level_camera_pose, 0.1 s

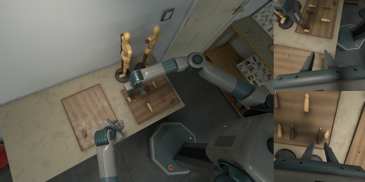R 95 955 358, -2 100 5, -88 1 -47, 42. L 16 899 105, 28 90 34, 75 1 -66, 43. Base. Camera 1028, 13 93 35, 99 -14 0
R524739339498600505412501453042 L504725276528590534575501434043 B500500500

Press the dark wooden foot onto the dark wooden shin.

L503725275528591531574500433043
